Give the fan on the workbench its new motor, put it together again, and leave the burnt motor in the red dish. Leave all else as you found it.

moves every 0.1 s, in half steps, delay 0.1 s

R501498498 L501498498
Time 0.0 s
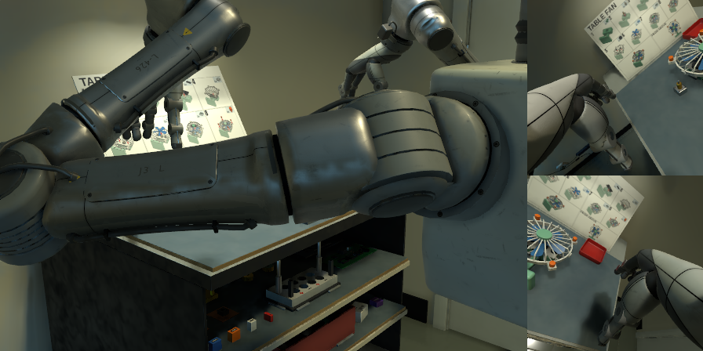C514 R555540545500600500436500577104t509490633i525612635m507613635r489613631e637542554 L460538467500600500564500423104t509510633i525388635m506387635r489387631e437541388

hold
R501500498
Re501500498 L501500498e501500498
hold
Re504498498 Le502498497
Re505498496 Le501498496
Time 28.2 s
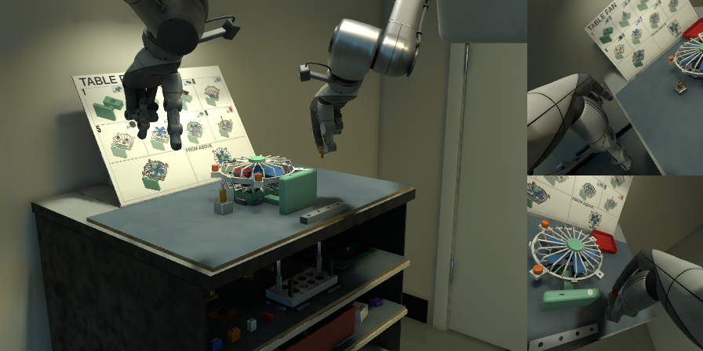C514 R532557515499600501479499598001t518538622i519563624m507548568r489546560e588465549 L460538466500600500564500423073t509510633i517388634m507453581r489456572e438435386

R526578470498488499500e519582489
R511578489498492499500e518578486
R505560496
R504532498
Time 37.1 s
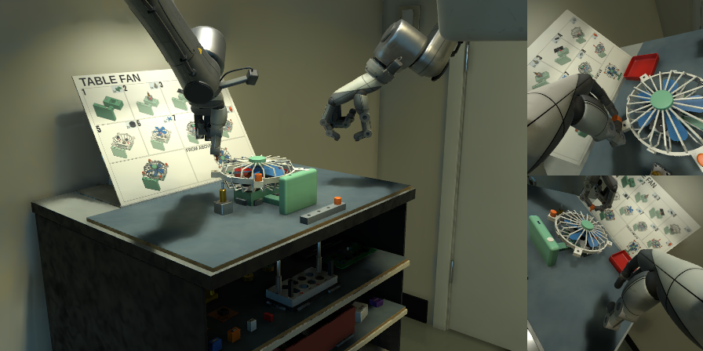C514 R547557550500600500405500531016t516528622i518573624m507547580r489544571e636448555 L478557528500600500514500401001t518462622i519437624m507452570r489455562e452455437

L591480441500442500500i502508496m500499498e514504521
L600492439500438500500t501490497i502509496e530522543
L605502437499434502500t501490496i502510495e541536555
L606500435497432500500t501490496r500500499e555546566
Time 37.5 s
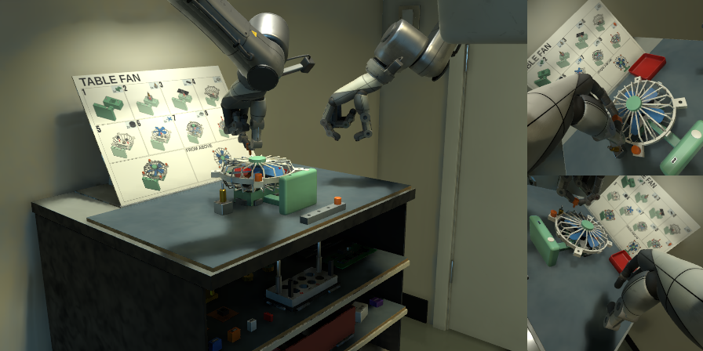C514 R547557550500600500405500531016t516528622i518573624m507547580r489544571e636448555 L497554516501600501554501416001t518462623i519437624m507451568r489454561e454455441

L607500433497432500500t501490496e564554567
L603504435498434503500t501490497e571564565
L591516441498440503500e574574555
L575534452497448500500e566576539
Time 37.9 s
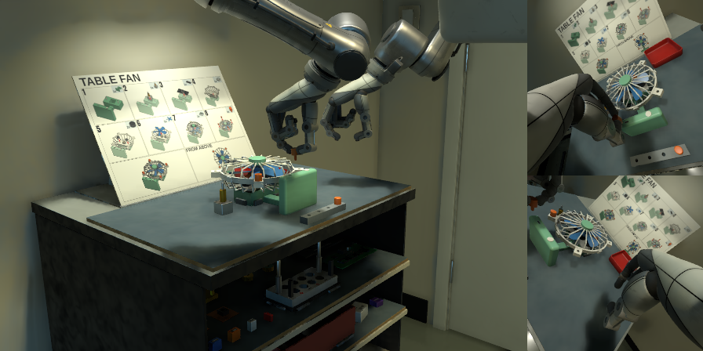C514 R547557550500600500405500531016t516528622i518573624m507547580r489544571e636448555 L516554504501600501585500447001t518461622i519437624m507451568r489454560e466466453

L549560469497458500500
L523580483497470500500
L508576493499486502500
L501556496500496500500e518534499
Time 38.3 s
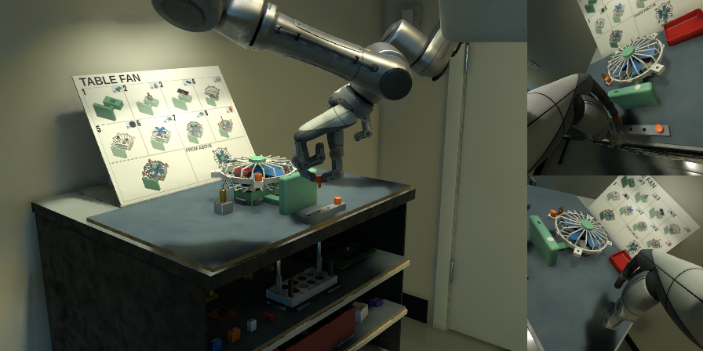C514 R547557550500600500405500531016t516528622i518573624m507547580r489544571e635448555 L527568497500600500597500477001t518462622i519437624m507451568r489454560e477482458

L501528496
L501508496
hold
hold
L497504498
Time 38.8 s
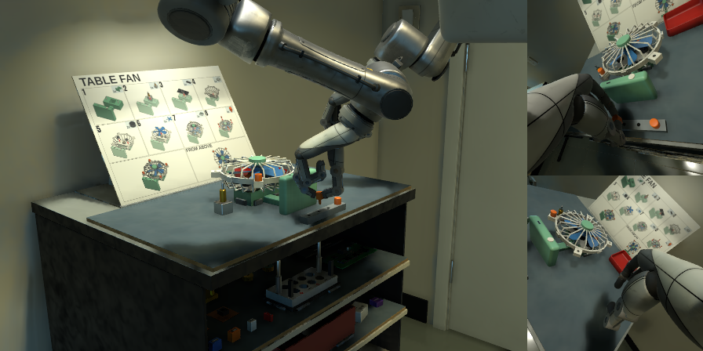C514 R547557550500600500405500531016t516528622i518573624m507547580r489544571e635448555 L527574497500600500597500478001t518462622i519437624m507451568r489454560e480487458

L495510496
L496512495
L498510496
L500508497
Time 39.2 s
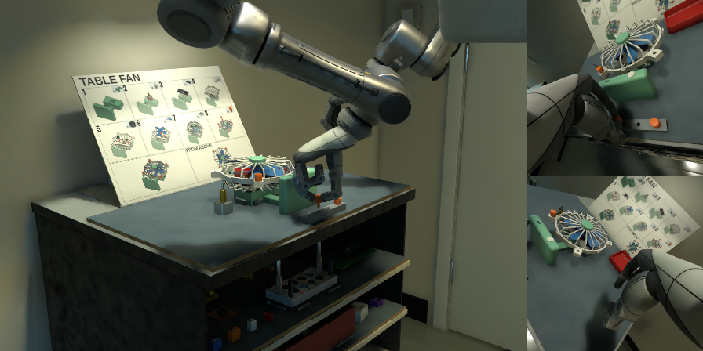C514 R547557550500600500405500531016t516528622i518573624m507547580r489544571e635448555 L526576497500600500597500478001t518462622i519437624m507451568r489454560e480488457

L501508498
L500510497
L500510497
L500510497
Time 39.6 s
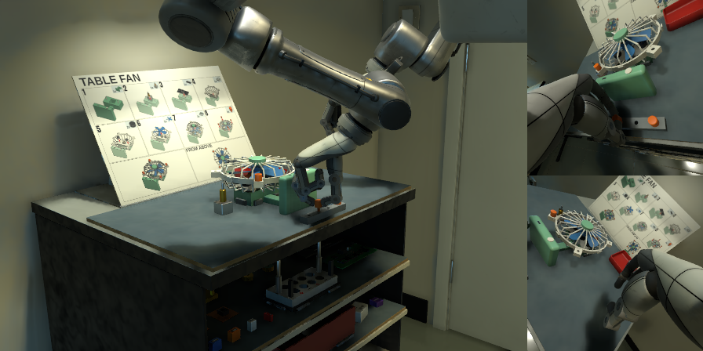C514 R547557550500600500405500531016t516528622i518573624m507547580r489544571e635448555 L526578497500600500597500478001t518462622i519437624m507451568r489454560e480490457

L500508497
L500504497
hold
L500500497
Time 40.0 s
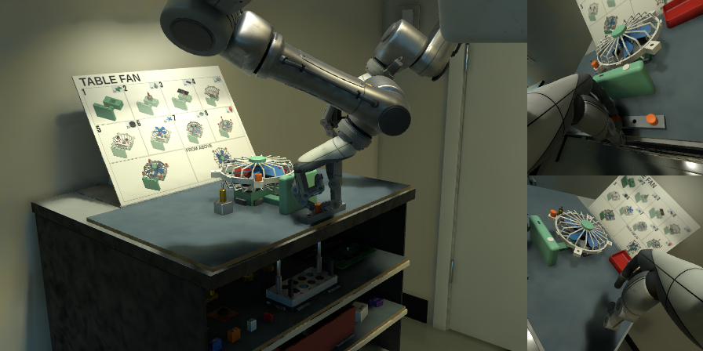C514 R547557550500600500405500531016t516528622i518573624m507547580r489544571e635448555 L526580497500600500597500478001t518462622i519437624m507451568r489454560e481491456

hold
Lt500492497i501508496
Lt500497499i500503499
Lt500501500i500499500
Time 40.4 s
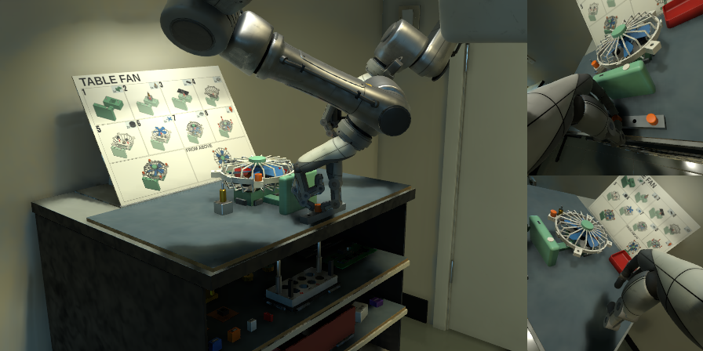C514 R547557550500600500405500531016t516528622i518573624m507547580r489544571e635448555 L526580497500600500597500478001t518462622i519438624m507451568r489454560e481491456

hold
Li500499500
Lt500501500i500499500
L500496497t500503500i500497500
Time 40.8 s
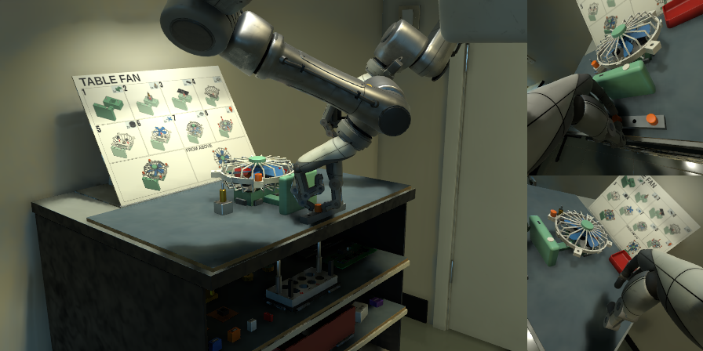C514 R547557550500600500405500531016t516528622i518573624m507547580r489544571e635448555 L526580497500600500597500478004t517464622i519436624m507451568r489454560e481491456

L500480497t499507500i499493500m500501503r500501503
L500464497t499508500i499492500m500501506r500501506e494476508
L500454497500498500500t499505500m500500506r500501506e491470508
L497444500500496500500m500500507r500501506e491472505
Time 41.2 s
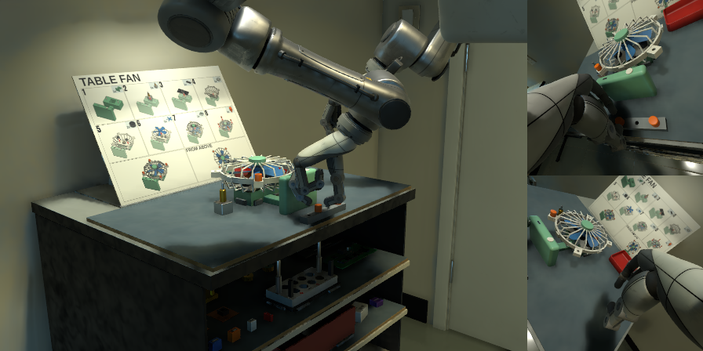C514 R547557550500600500405500531016t516528622i518573624m507547580r489544571e635448555 L526576497500600500597500478012t516470622i518430624m507452571r489455563e480489457

L488426503500492500500m500500506r500501505e482460504
L474414508500488500500m500501505r500501504e474450500
L444424520500484500500e463450489
L418448528499484502500e457454480
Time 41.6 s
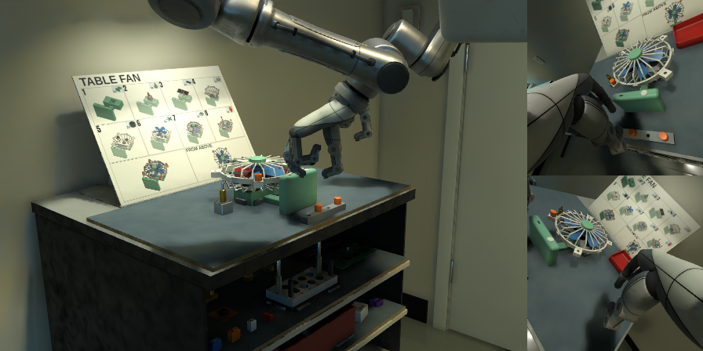C514 R547557550500600500405500531016t516528622i518573624m507547580r489544571e635448555 L523562498500600501599500483016t516472622i518427624m507453579r489456570e475480457

L412472528499484502500e465466480
L424490527500482500500
L441498520500484500500
L456500514502486501500
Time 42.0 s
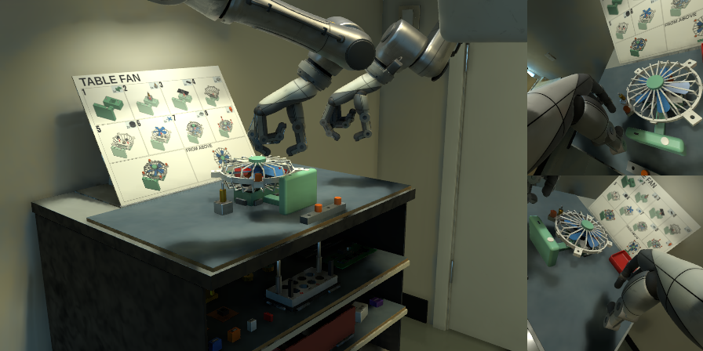C514 R547557550500600500405500531016t516528622i518573624m507547580r489544571e635448555 L506555505500600500600500496015t516472622i518427624m507453580r489456571e468473453

L468506508502490501500
L478514506
L489512501500498500500
hold
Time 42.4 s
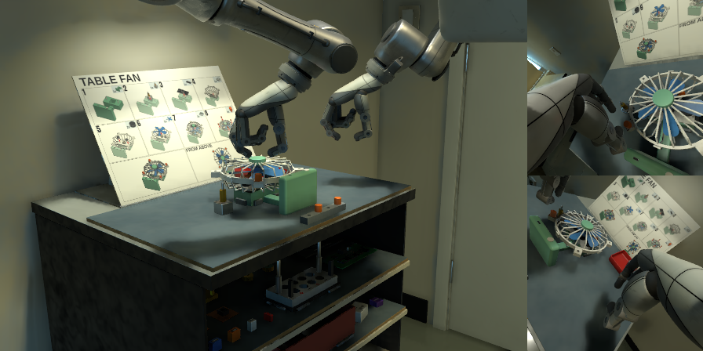C514 R547557550500600500405500531016t516528622i518573624m507547580r489544571e636448555 L499557507500600500600500503015t516472622i518427624m507453580r489456571e466474451

L500498497
L500498497502500501500
hold
L500500497t500499500i500501500
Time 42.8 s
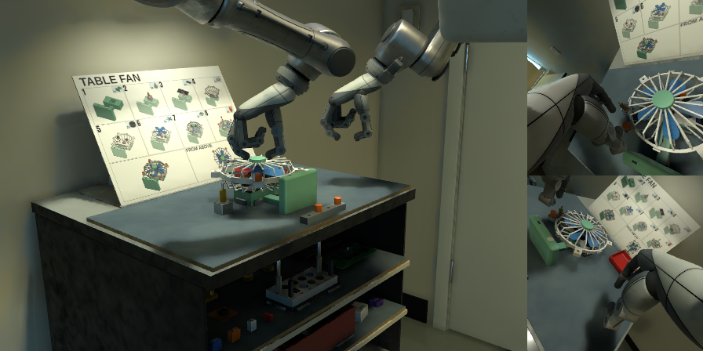C514 R547557550500600500405500531016t516528622i518573624m507547580r489544571e636448555 L498557508500600500600500504015t516472622i518427624m507453580r489456571e466474451

L500512497
L500526497
L498534496e509518502
L501534496e509516502
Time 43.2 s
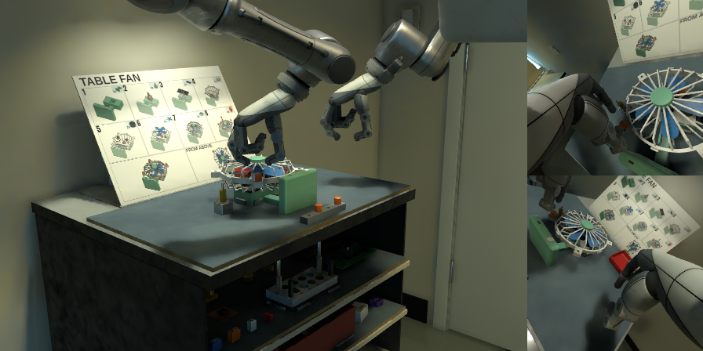C514 R547557550500600500405500531016t516528622i518573624m507547580r489544571e636448555 L498561508500600500600500504014t516471622i518428624m507453580r489456571e467476451

L500528497
L501522496
L500512497
hold
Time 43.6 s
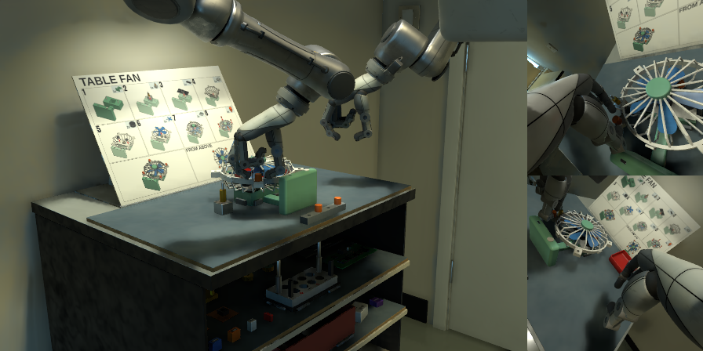C514 R547557550500600500405500531016t516528622i518573624m507547580r489544571e636448555 L498567507500600500600500504014t516471622i518428624m507453580r489456571e468479451

L500498497
hold
Lt500498500i500502500
Lt501495500i500505500
L502498497t501495500i500505500
Lt501494500i501506500
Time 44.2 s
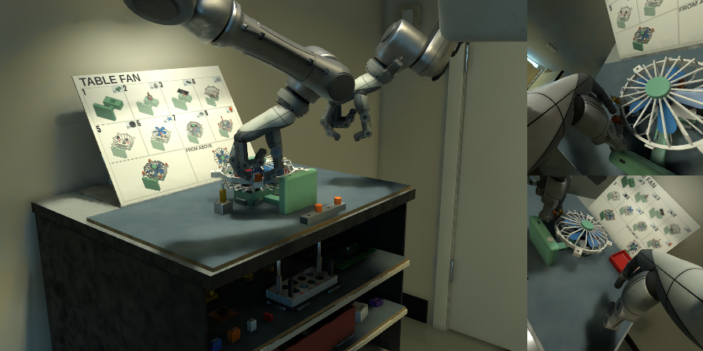C514 R547557550500600500405500531016t516528622i518573624m507547580r489544571e636448555 L498567508500600500600500504010t517468623i518431624m507453580r489456571e468480451

Lt501495500i501506500
Lt501495500i501506500
Lt501494500i500503500
Lt500497499i500503498
Lt501494497i501507496m500500498r500500499
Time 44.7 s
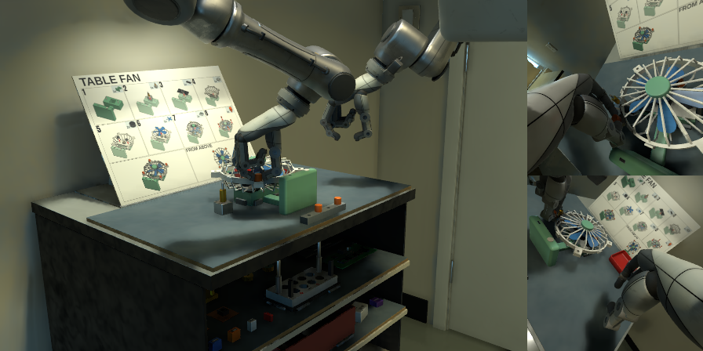C514 R547557550500600500405500531016t516528622i518573624m507547580r489544571e636448555 L499567508500600500600500504001t518462623i519436625m507453580r489456571e469480451

Lt501491496i502510495m500500496r500500497
Lt501490496i502511495
L500498497t501490497m500500497r500500497
L500496497t501490497m500500497r500500497
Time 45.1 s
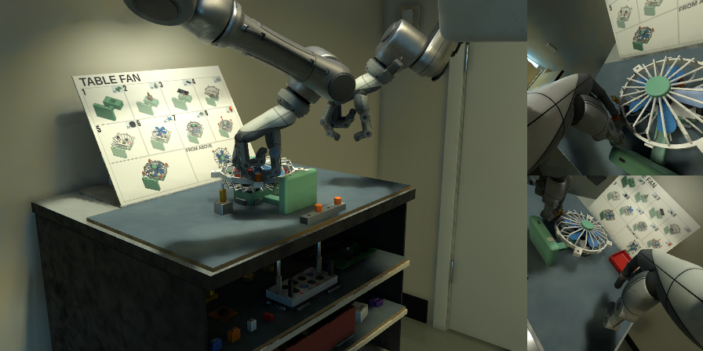C514 R547557550500600500405500531016t516528622i518573624m507547580r489544571e636448555 L499567507500600500600500504000t518461622i519437624m507453576r489456568e469480451

L500484497t501490497m500500497r500500497
L500474497t501490496m500500497r500500497
L500480497t501490496m500500497r500499497
Lt501491496m500500497r500499497
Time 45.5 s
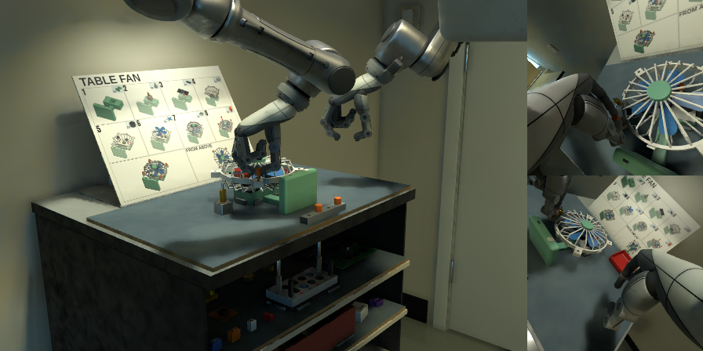C514 R547557550500600500405500531016t516528622i518573624m507547580r489544571e636448555 L499564508500600500600500504000t518461622i519437624m507453572r489456564e468479451

Lt501491497m500500497r500499497
Lt501491497m500499497r500499498
L501494496t501491497
L507474491500504500500t501491497m500499499r500499499
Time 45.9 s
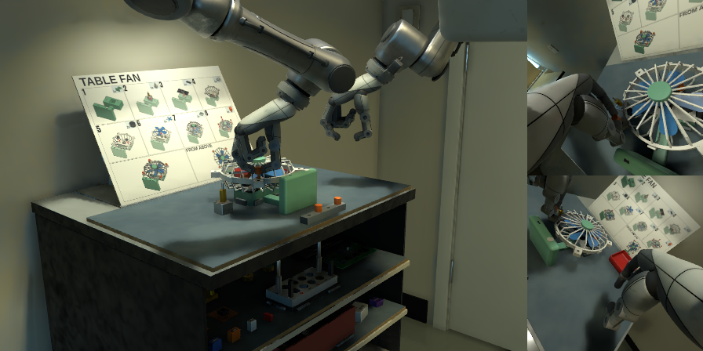C514 R547557550500600500405500531016t516528622i518573624m507547580r489544571e636448555 L499564508500600500600500504000t518461622i519437624m507452569r489454561e468478451

L519454485500510500500t501491497e492468504
L547458465500516500500t501491497e496476505
L574476446500522500500t501491497e507496508
L587496436500524500500t501491497e517512513
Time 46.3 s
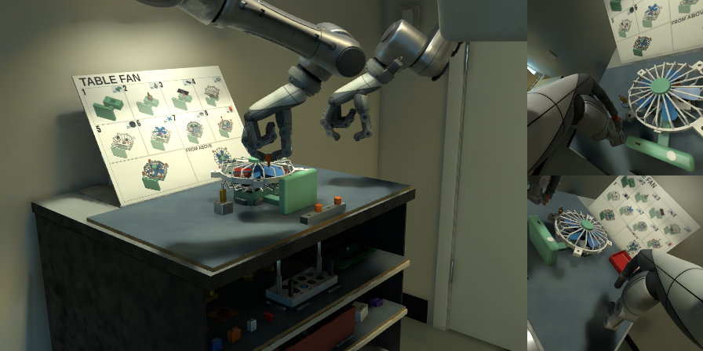C514 R547557550500600500405500531016t516528622i518573624m507547580r489544571e636448555 L506557502500600500600500495001t518461622i519437624m507452568r489454560e466474451

L586514438498524499500t501491497
L561548456498518499500t501491497
L530576475498514499500t501491497
L509576489t500491497e518544496
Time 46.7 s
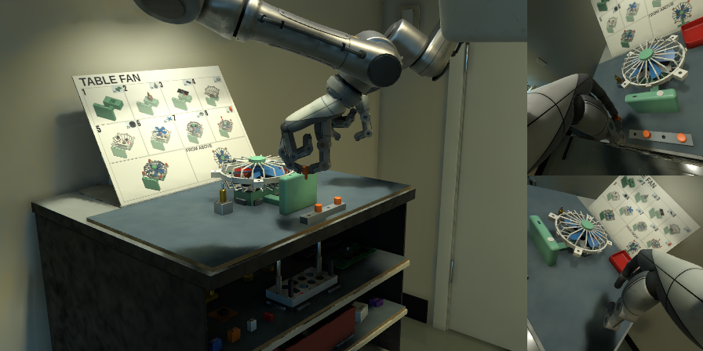C514 R547557550500600500405500531016t516528622i518573624m507547580r489544571e636448555 L521563492500600500598500479001t518461622i519437624m507452568r489454560e471480454

L502560494t500491497e514530498
L500532497t500491497
Lt500491497
Lt500491497
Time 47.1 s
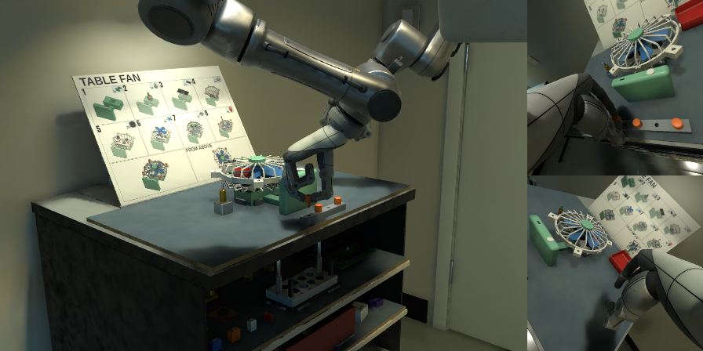C514 R547557550500600500405500531016t516528622i518573624m507547580r489544571e635448555 L521574492500600500597500477001t518461622i519437624m507452568r489454560e474487453

Lt500491497
L500500497t500491497
L500506497t500491497
L500512497t500491497
L500512497t500491497
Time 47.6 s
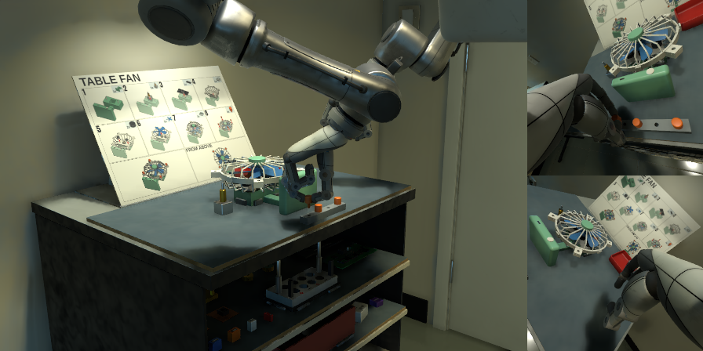C514 R547557550500600500405500531016t516528622i518573624m507547580r489544571e635448555 L521574491500600500597500477001t518461622i519437624m507452568r489454560e474487453

L500510497t500491497
L500510497t500491497
L500510497t500491497
L500510497t500491497
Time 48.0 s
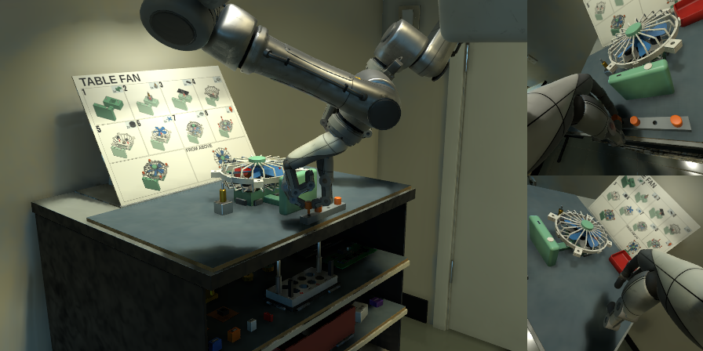C514 R547557550500600500405500531016t516528622i518573624m507547580r489544571e635448555 L521577491500600500597500477001t518461622i519437624m507452568r489454560e475489453

L500510497t500491497
L500508497t500491497
L500508497t500491497
Lt500491497
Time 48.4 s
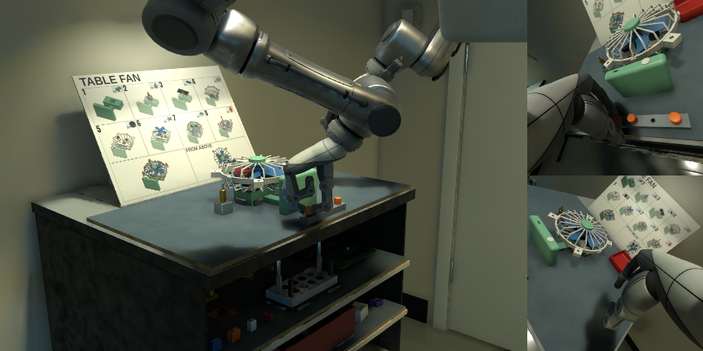C514 R547557550500600500405500531016t516528622i518573624m507547580r489544571e635448555 L521579491500600500597500477001t518461622i519437624m507452568r489454560e475490452

Lt500491497
L500500497t500490497
Lt500490497
Lt500493498i501507497
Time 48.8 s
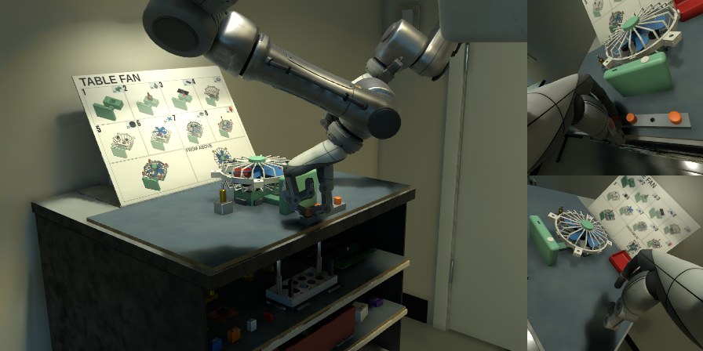C514 R547557550500600500405500531016t516528622i518573624m507547580r489544571e635448555 L521580491500600500597500477001t518461622i519437624m507452568r489454560e476491452

Lt500498499i500503499
Lt500501500i500499500
hold
Li500499500
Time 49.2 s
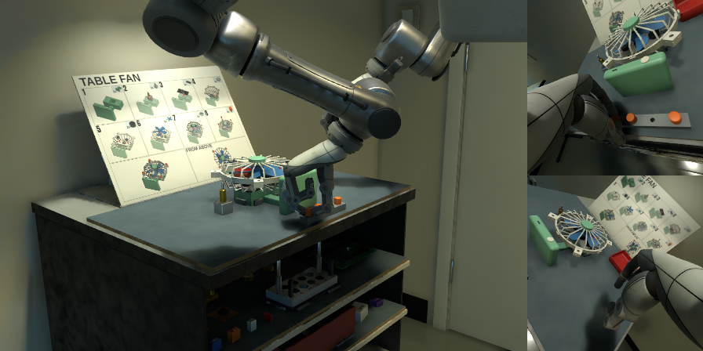C514 R547557550500600500405500531016t516528622i518573624m507547580r489544571e635448555 L521580491500600500597500477003t517463622i519436624m507452568r489454560e475491452

Lt500501500i500499500
L500496497t500503500i500497500
L500482497t499507500i499492500m500501504r500501503e498484506
L500462500t499508500i499491500m500501507r500502506
L500450500500504500500t499505500i499494500m500502508r500503507
L498442499500508500500i500498500m500500507r500502507
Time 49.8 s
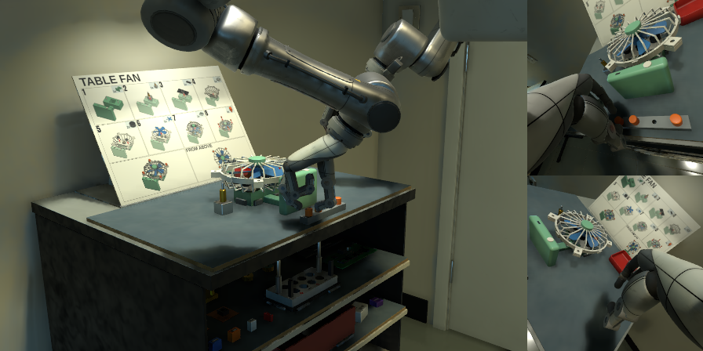C514 R547557550500600500405500531016t516528622i518573624m507547580r489544571e635448555 L521576492500600500597500477012t516469622i518429624m507453572r489455563e475488453

L495424506500516500500m500500505e477440507
L485408519500522500500r500500503e474422508
L470414545500526500500e470414502
L453436570500528500500e472420496
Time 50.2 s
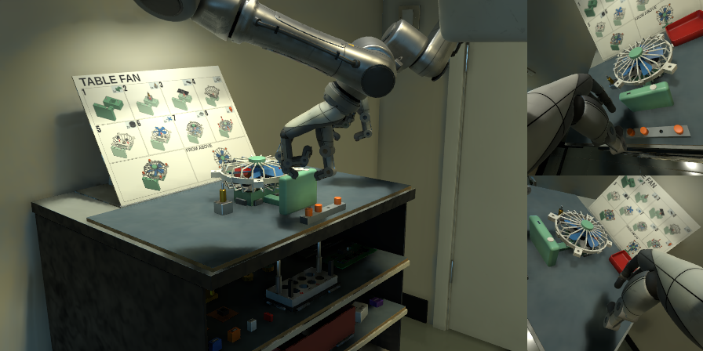C514 R547557550500600500405500531016t516528622i518573624m507547580r489544571e635448555 L520561494500600500594500467015t516471622i518426624m507453579r489457570e470476454

L442464592500530500500r500500501e478438493
L437486598500530500500e486460495
L436496600500530500500m500500501e491474495
L439498592503528500500e492484494
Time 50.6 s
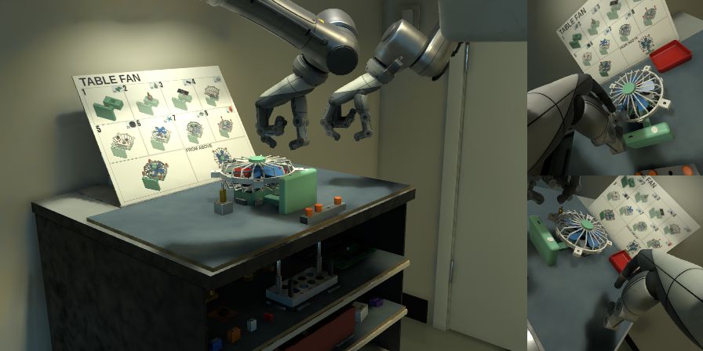C514 R547557550500600500405500531016t516528622i518573624m507547580r489544571e635448555 L509552512500600499585500447015t516471622i518426624m507453580r489457571e465462453

L451496571503524500500e495490496
L465498549503520500500e497496498
L480498525e498500499
hold
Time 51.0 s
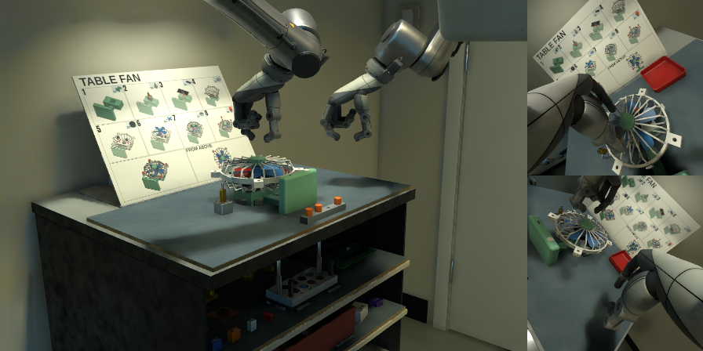C514 R547557550500600500405500531016t516528622i518573624m507547580r489544571e636448555 L499552528500600499574499433015t516471622i518426624m507453580r489457571e464459453

L500500497503500500500
hold
L501502496t500502500i500499500
L501514496t499506500i499495500
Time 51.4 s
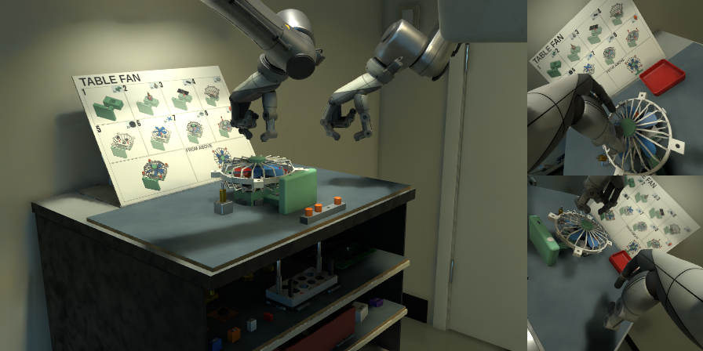C514 R547557550500600500405500531016t516528622i518573624m507547580r489544571e636448555 L498552530500600500573500432015t516471622i518426624m507453580r489457571e464459452

L502526497t499509500i499492500
L501534498i499493500
L500534497
L501530496
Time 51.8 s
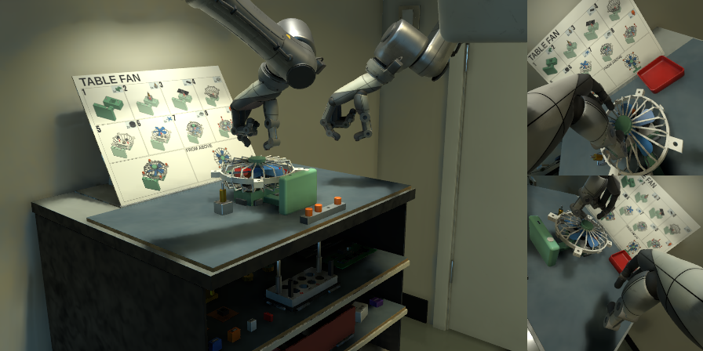C514 R547557550500600500405500531016t516528622i518573624m507547580r489544571e636448555 L498557530500600500573500432027t515479622i517419624m507453580r489457571e465463453

L500522497e508516503
L500512497
hold
hold
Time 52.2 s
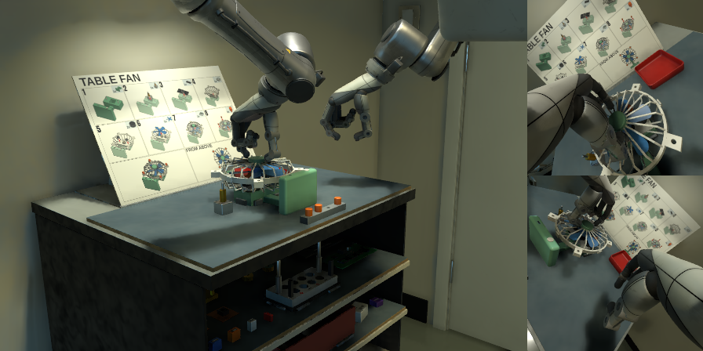C514 R547557550500600500405500531016t516528622i518573624m507547580r489544571e636448555 L498562530500600500573500432029t515480622i517418624m507453580r489457571e466467453

hold
Lt501496500i500504500
L498496496t501494500i500505500
Li500505500
Lt501496500i501505500
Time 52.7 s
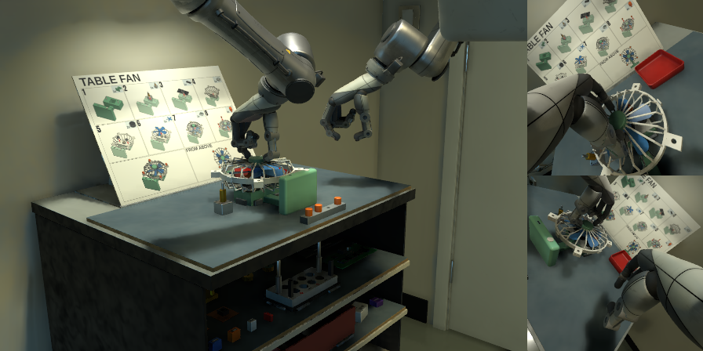C514 R547557550500600500405500531016t516528622i518573624m507547580r489544571e636448555 L498562530500600500573500432024t515477622i517421624m507453580r489457571e466467453

Lt501496500i501505500
Lt501496500i501505500
Lt501495500i501505500
Lt500499500i500501500
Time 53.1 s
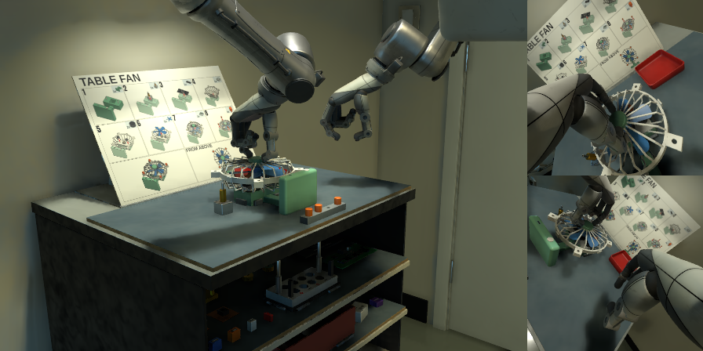C514 R547557550500600500405500531016t516528622i518573624m507547580r489544571e636448555 L498562530500600500573500432015t516472623i518427624m507453580r489457571e466467453

Lt500496499i500505498m500500499r500500499
Lt500495499m500500497r500499497
Lt501495498i501505498r500500497
L500500497m500500497r500500497
Lm500500497r500499498
Lt501494499i501506499m500500497r500499498
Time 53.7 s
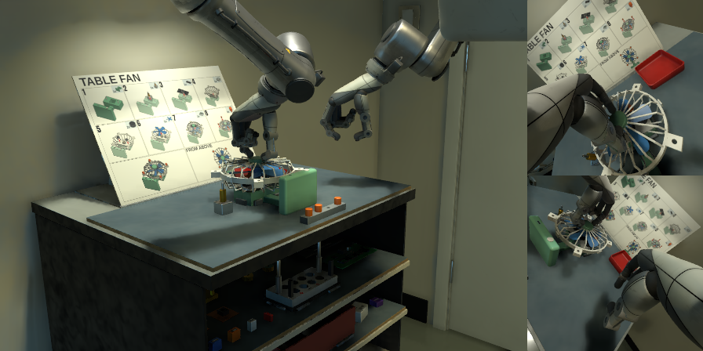C514 R547557550500600500405500531016t516528622i518573624m507547580r489544571e636448555 L498562530500600500573500432014t516471622i518429623m507453577r489457568e466467453

Lt501493499m500500497r500499497
Lt501493499m500500497
Lt501492498i501507498m500500497r500499497
Lt501492498m500500497r500499497
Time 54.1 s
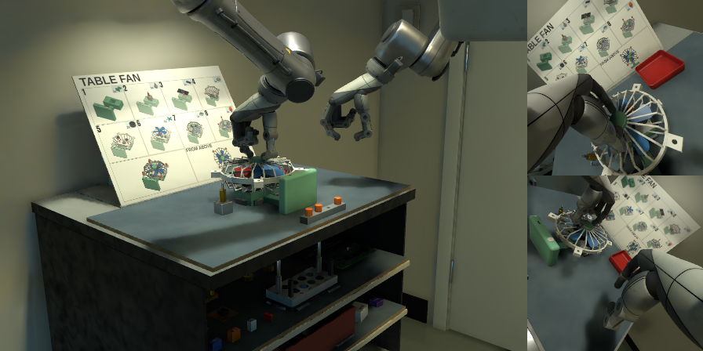C514 R547557550500600500405500531016t516528622i518573624m507547580r489544571e636448555 L498562530500600500573500432014t516471622i518429624m507453573r489455565e466467453

L500500497t501492498m500499497
L500492497t501491498i501508497
L500484497t501490497i502509496
L500484497t501489497i502511496
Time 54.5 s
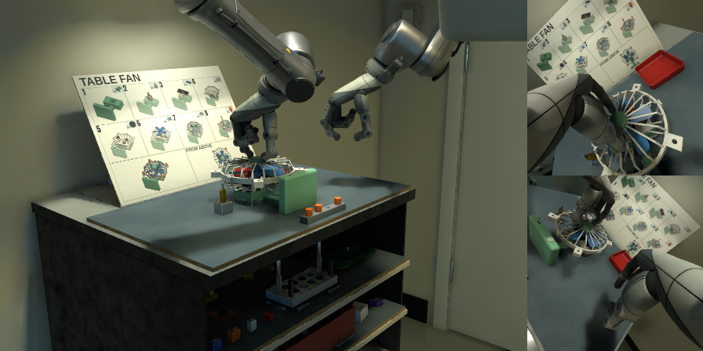C514 R547557550500600500405500531016t516528622i518573624m507547580r489544571e636448555 L498562529500600500573500432014t516471622i518429624m507452570r489454562e466466453

Lt501493498i501507498m500499499r500499499
Lt500494498i500506498
hold
L500496500i501506498
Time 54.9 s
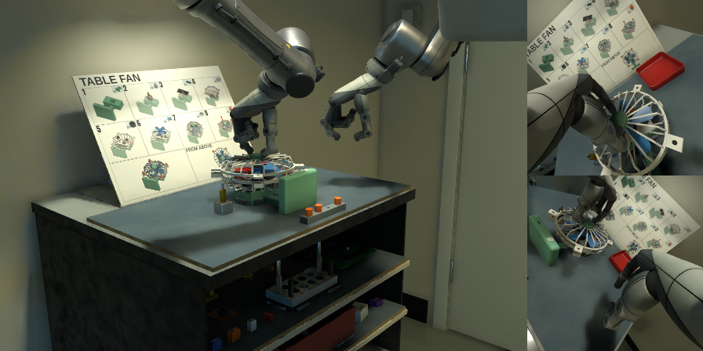C514 R547557550500600500405500531016t516528622i518573624m507547580r489544571e636448555 L498560529500600500573500432014t516471622i518429624m507451569r489454561e465465453

L500484497
L496468495
L481462483e481470485
L460466467e468468470
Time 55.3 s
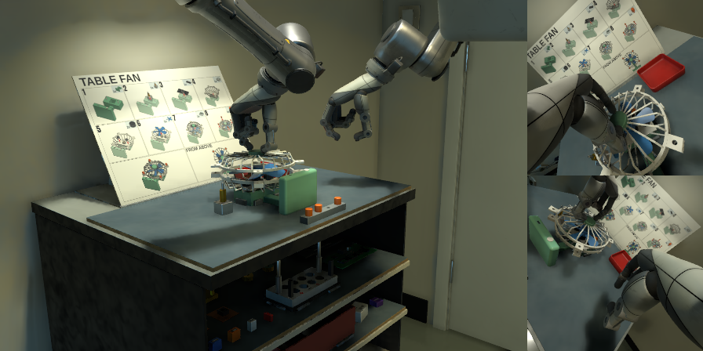C514 R547557550500600500405500531016t516528622i518573624m507547580r489544571e636448555 L497557529500600500573500432015t516471622i518429624m507451569r489453561e464463452

L435480450t500493498i501507497e454474449
R498496496500500500500 L418490439t500493498e446482433
L407498431t500494499i501506498e443486420
L402500427t500494499e446486416
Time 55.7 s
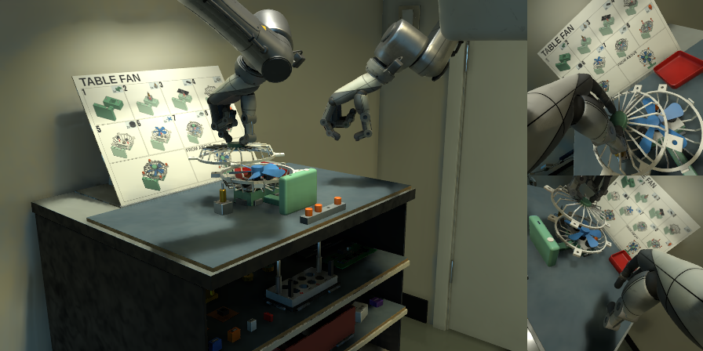C514 R547557550500600500405500531016t516528622i518573624m507547580r489544571e636448555 L485552521500600500573500432015t516471622i518429624m507451569r489453561e455457442

R501498498 L404498428t500493498i501507497e454482416
L405498427t500492498i501508497e459482415
L408504429t501491497i502509496e465490418
L415514437t501490497i502510496m500500499r500500499e473500424
